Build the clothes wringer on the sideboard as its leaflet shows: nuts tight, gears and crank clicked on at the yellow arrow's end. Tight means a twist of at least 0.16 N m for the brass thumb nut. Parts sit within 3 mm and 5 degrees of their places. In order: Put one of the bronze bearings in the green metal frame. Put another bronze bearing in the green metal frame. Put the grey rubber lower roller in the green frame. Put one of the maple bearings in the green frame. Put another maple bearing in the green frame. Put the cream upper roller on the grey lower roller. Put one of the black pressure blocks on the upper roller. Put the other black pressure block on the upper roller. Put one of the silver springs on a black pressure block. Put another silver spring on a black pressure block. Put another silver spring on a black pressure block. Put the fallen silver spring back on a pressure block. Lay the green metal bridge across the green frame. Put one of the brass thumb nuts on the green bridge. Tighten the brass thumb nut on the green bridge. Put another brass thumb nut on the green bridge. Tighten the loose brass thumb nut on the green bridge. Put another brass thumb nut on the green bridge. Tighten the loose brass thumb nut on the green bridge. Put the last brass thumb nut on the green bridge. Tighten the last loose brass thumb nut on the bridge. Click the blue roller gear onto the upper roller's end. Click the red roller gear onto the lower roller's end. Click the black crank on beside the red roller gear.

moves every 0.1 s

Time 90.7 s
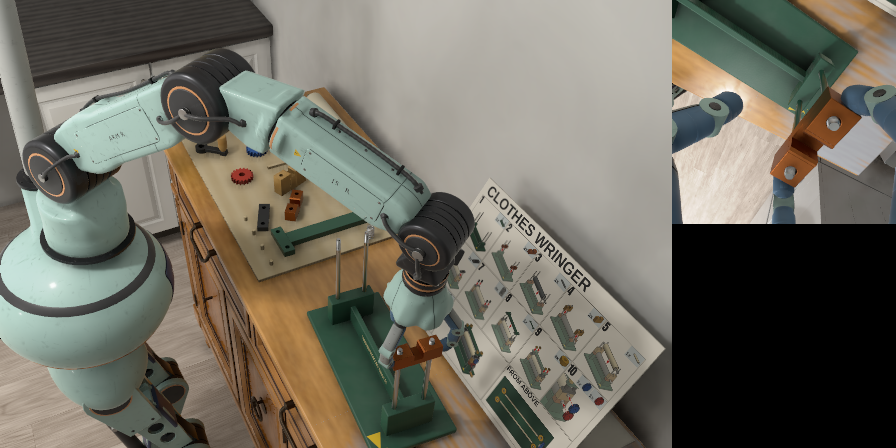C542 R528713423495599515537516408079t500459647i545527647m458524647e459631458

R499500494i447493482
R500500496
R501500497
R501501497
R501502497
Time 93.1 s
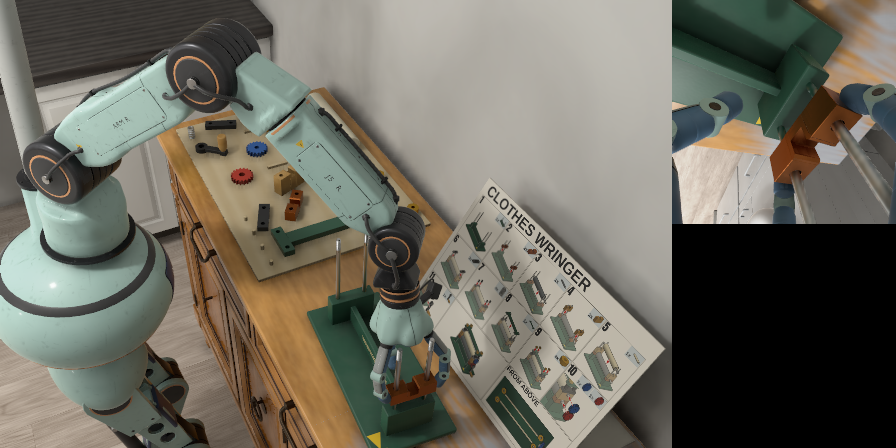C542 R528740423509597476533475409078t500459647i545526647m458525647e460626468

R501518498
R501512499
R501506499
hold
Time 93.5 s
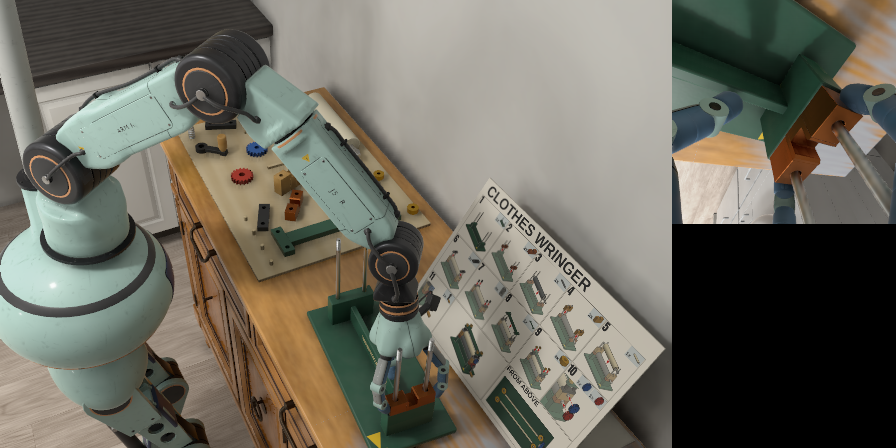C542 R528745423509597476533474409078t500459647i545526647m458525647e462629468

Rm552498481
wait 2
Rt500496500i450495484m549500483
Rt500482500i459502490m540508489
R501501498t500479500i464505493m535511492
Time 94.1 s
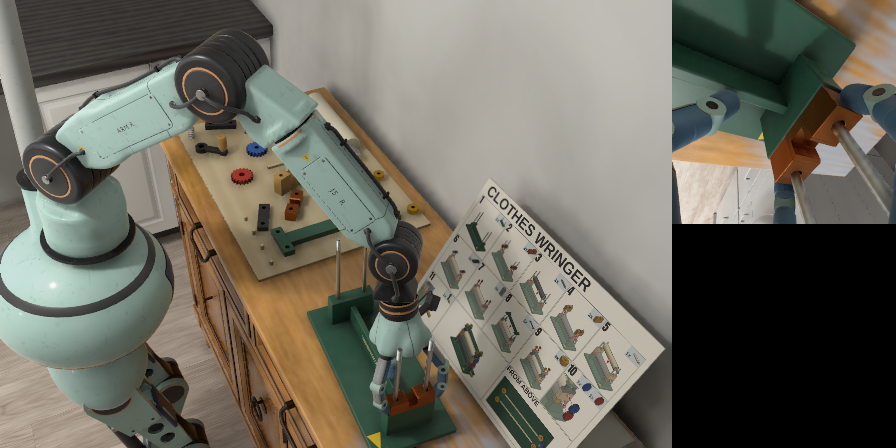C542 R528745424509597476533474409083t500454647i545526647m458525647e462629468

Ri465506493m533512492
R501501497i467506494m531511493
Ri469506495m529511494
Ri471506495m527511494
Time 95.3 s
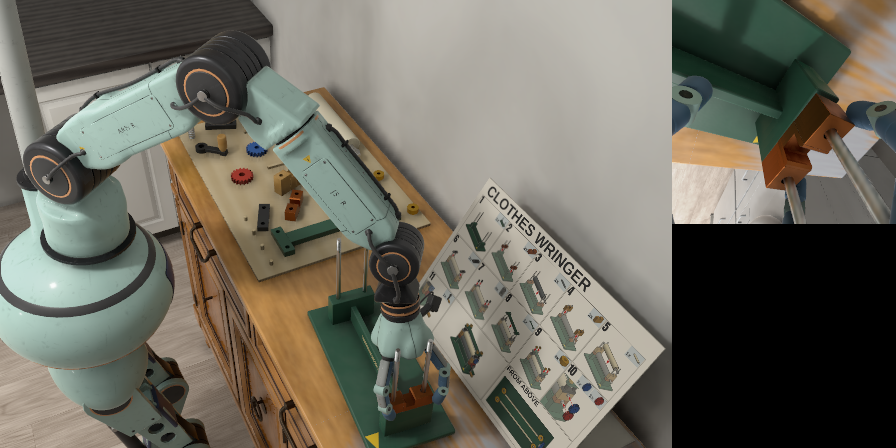C542 R528746423509597476534474410101t500437647i535539646m453537647e462630467

Ri502499500m488496499
Ri507498501m498496500
Ri510498500m502497500
Ri511498500
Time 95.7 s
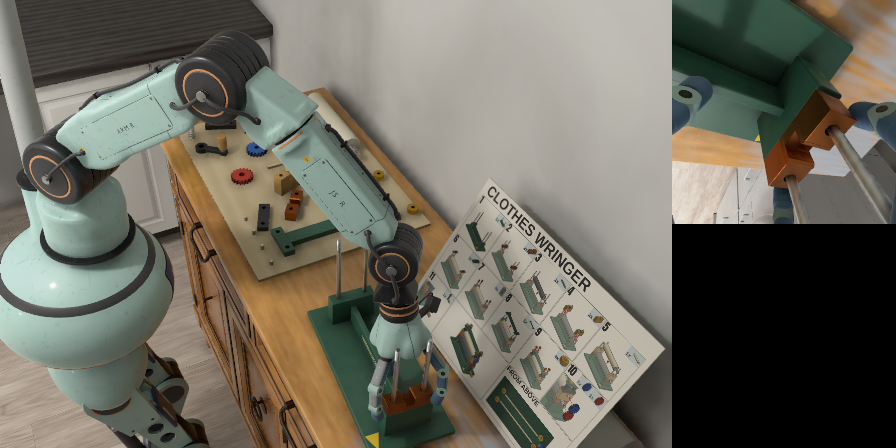C542 R528746423509597476533474409106t500438647i539538647m443532646e462630467

Ri511498500m502499500
Ri510497500
Ri509496500
Ri506496500
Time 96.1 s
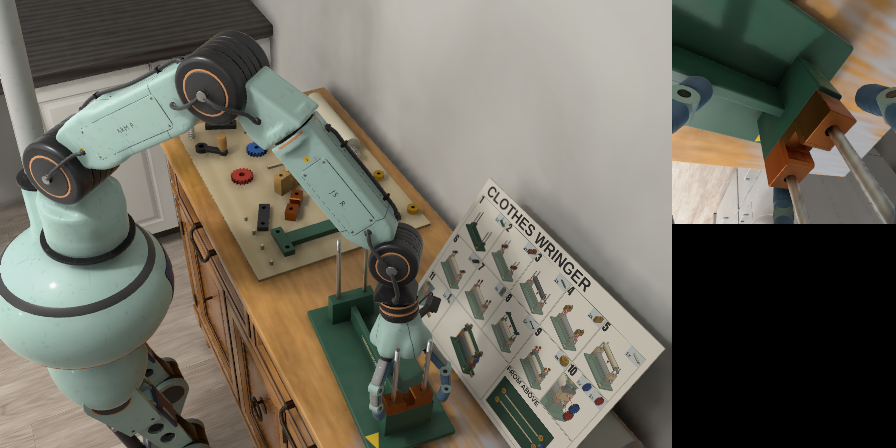C542 R528746423509597476533474409109t500438647i551534647m445531646e462630467

hold
R500499500
hold
R500499500
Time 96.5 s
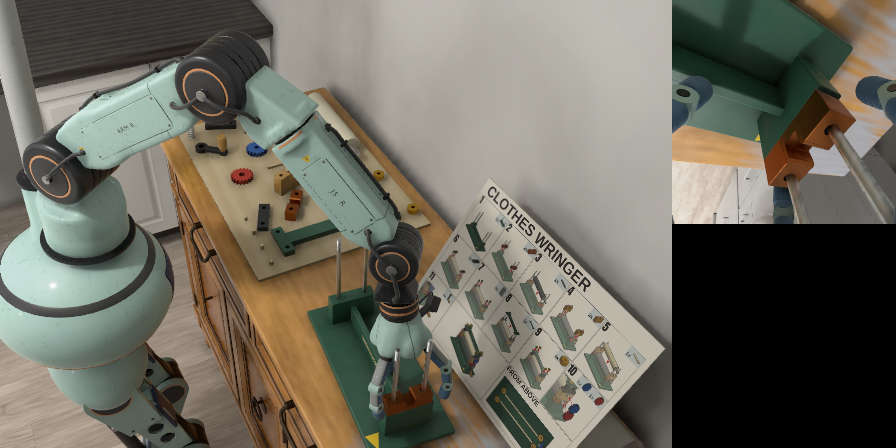C542 R528745423509597476533474409110t500437647i554531647m445531646e462630468

hold
hold
R500497500
R500485501
R499470501
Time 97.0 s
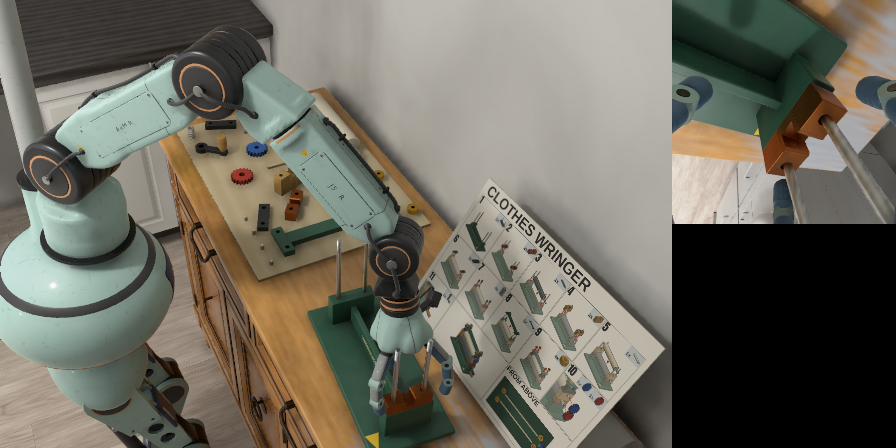C542 R528741423509597476533474409110t500437647i554531647m445531646e461628468

R497456503
R494451506500499501500
R483461514500496502500
R472476522501493503500
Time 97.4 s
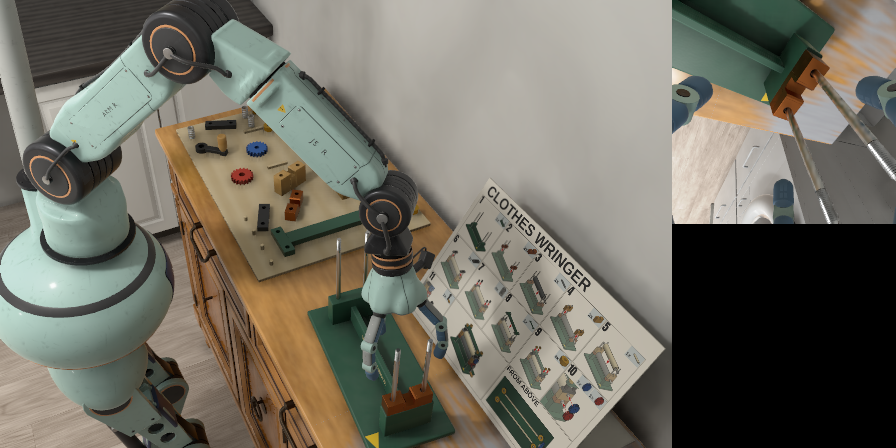C542 R523723428509597476537474411110t500437647i554532647m445531646e452617473

R461490530502491505500
R453501537503490506500
R450505540503489506500
R450504541503488506500
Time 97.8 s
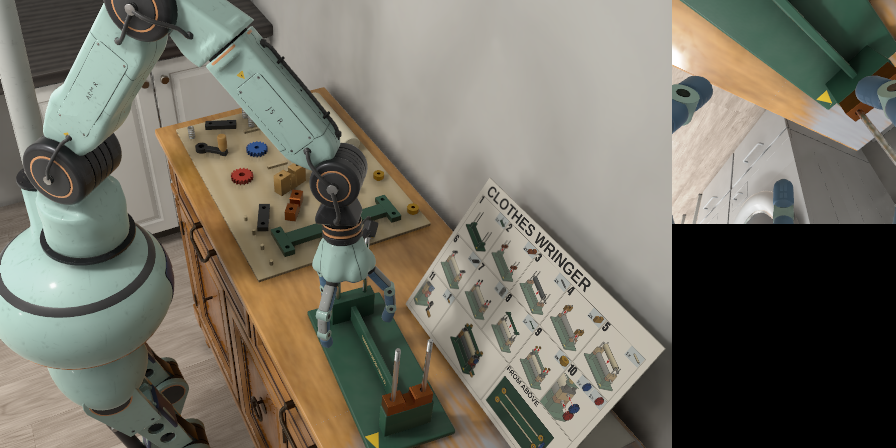C542 R503723444505598480552480417110t500437647i554531647m445531646e440606481

R450504541503488506500
R450504541503489506500
R452505541504489506500
R453506544504488506500
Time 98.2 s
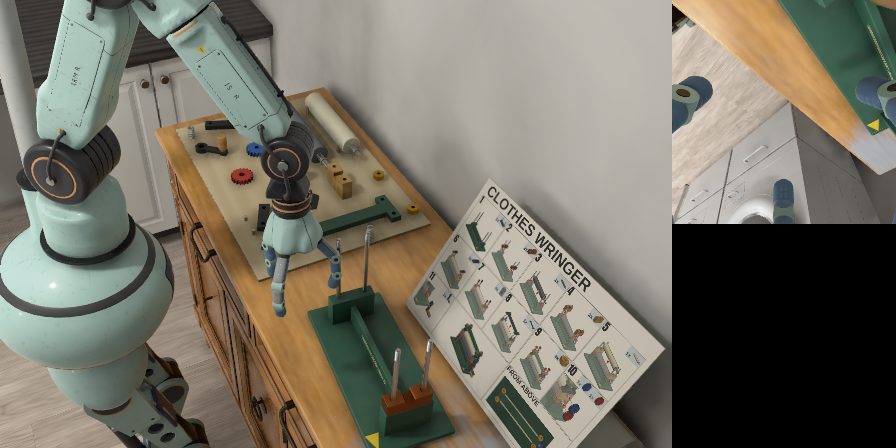C542 R481725462501599485567488427110t500437647i554531647m445531646e428598489

R460508549504487505500
R469509555505487505500
R478510560505488506500
R486512563505488505500m501500500
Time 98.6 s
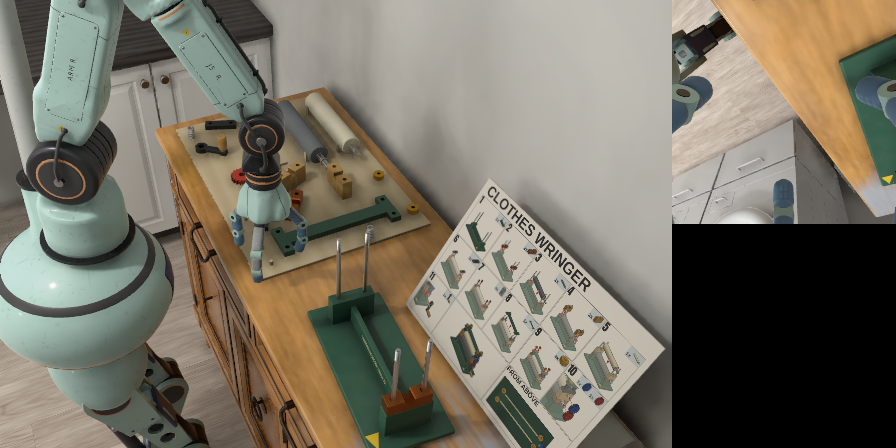C542 R469728486496599490580497441110t500437647i554531647m445531646e421595496

R494513563505488504500
R500514564505488504500
R503515564505489504500
R504515564505489504500
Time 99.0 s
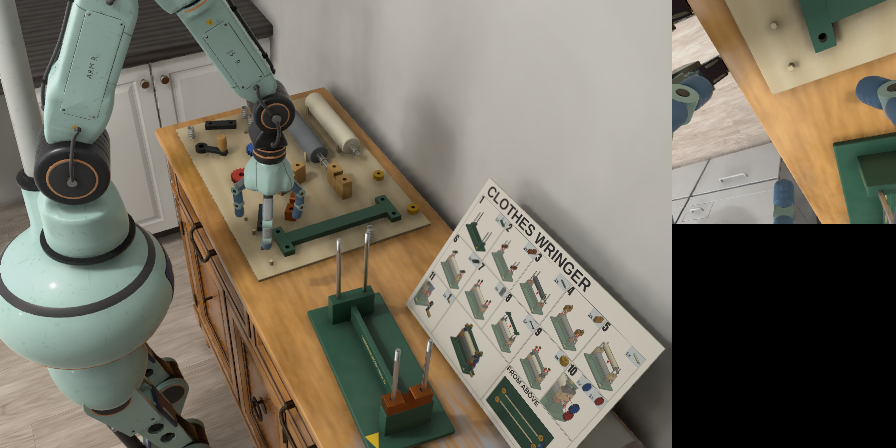C542 R469734514492600494589504456110t500437647i554531647m446531646e427598505

R504515565506489503500
R503514565506489503500
R504513566506489503500
R505514565506489503500
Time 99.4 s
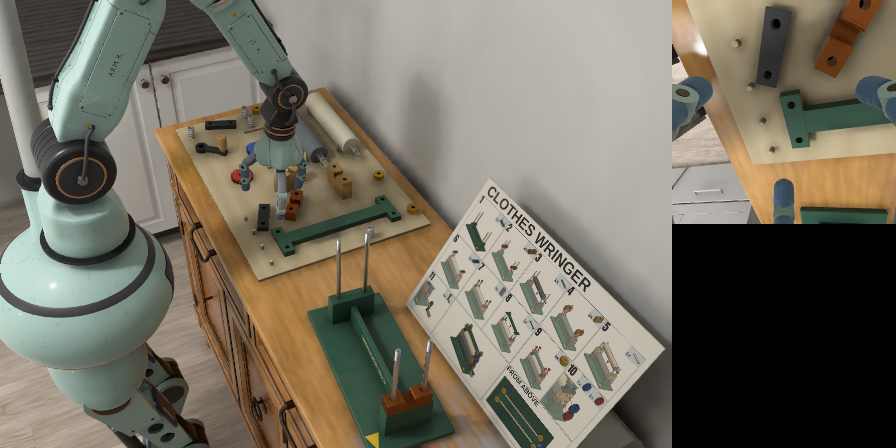C542 R471740542488599499595511471110t500437647i554531647m446531646e435604517

R504517554505491502500
R503519540504493501500
R503519523503496501500
R502517508
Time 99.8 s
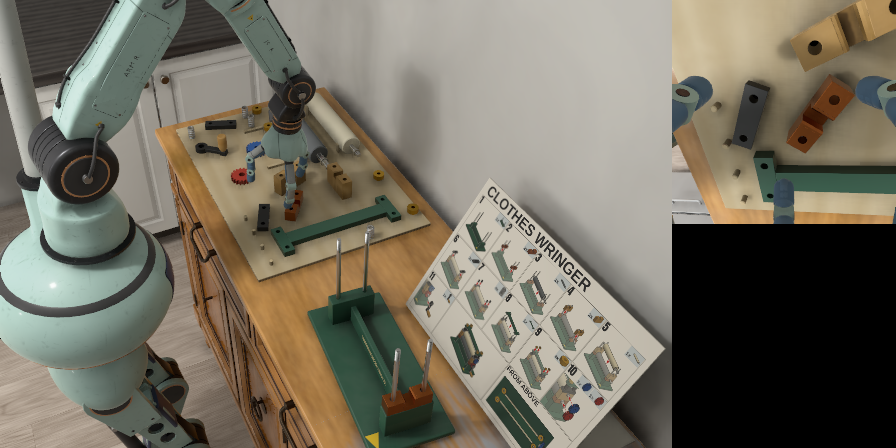C542 R472747556486599501597514480110t500437647i554531647m446531646e441612528

R501510502
hold
R500501500
hold
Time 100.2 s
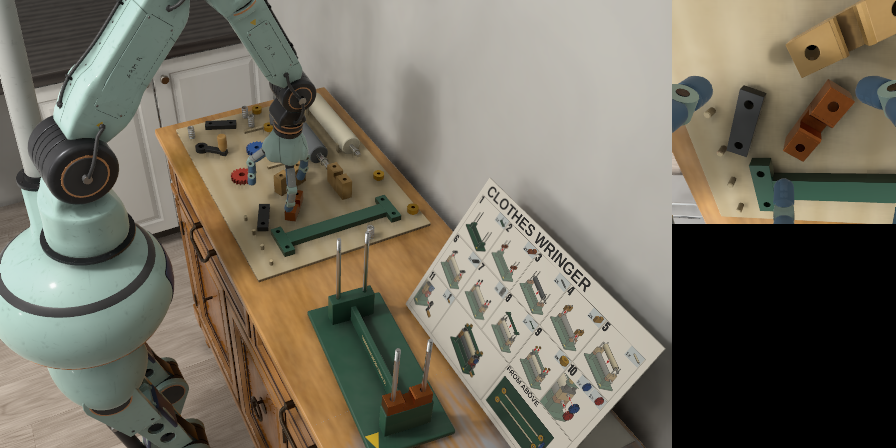C542 R472749556486599502597514480110t500437647i554531647m446531646e443613529

hold
hold
R501507499501499500500
R503513498
R503516499
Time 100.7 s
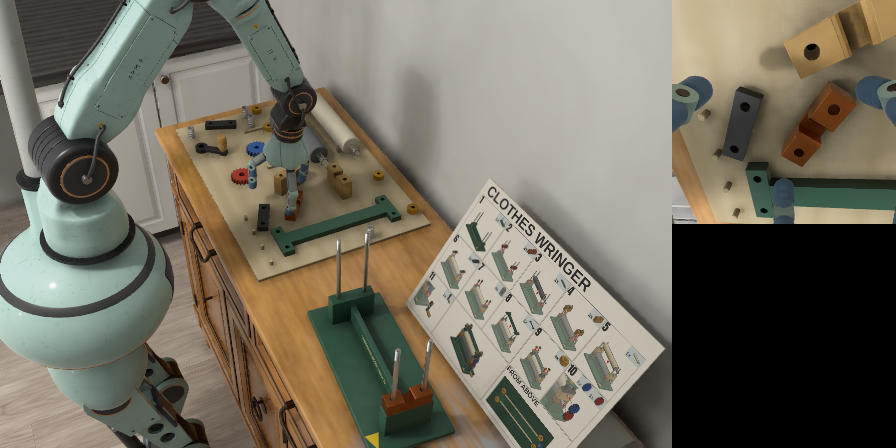C542 R473752556486599503597514481110t500437647i554531647m446531646e445615529

R501515500
R499512500
R500508500t500506500i495497500m506497500
R500504500t500512500i490494500m511494500
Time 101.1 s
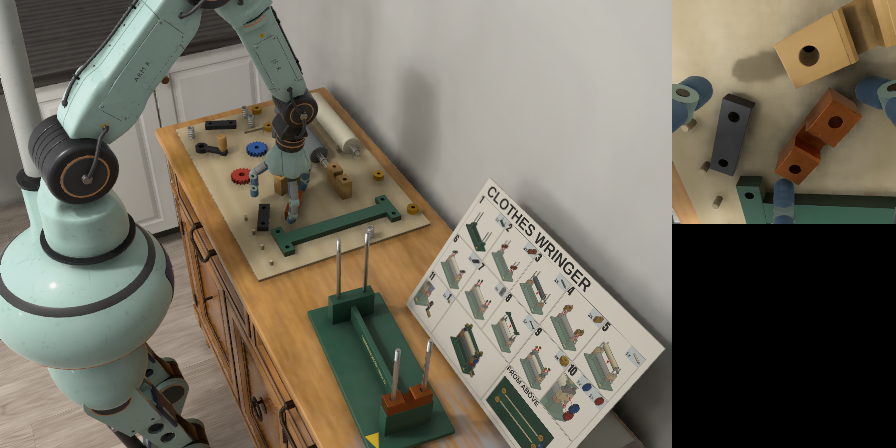C542 R473757556486599503597514481108t500438647i554531647m447531646e448619531

Ri490494500m511494500
Rt500507500i490494500m511494500
Rt500504500i494497500m506496500
Rt500503500i501501500m499500500
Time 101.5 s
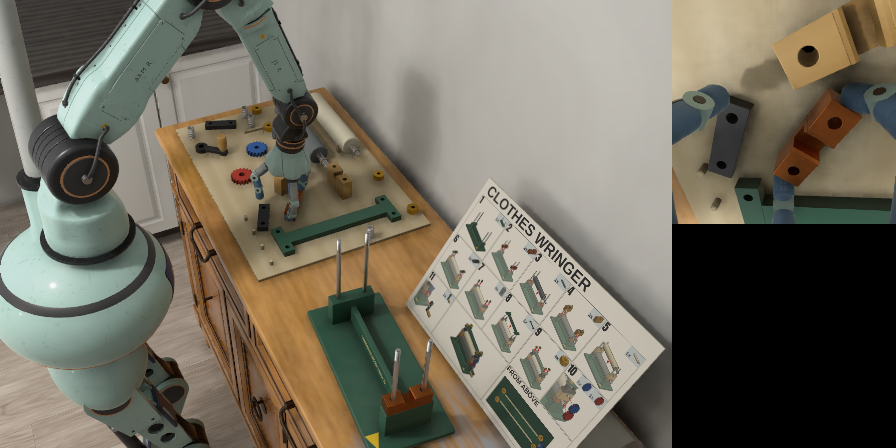C542 R473758556486599503597514481087t500450647i546526647m455525647e448619531

Rt500505500m499501500
Rt500500499i498500500m503500500
Rt500503500i492496500m508496500
Rt500506499i487493499m513493499
Rt500509499i485492498m515492498
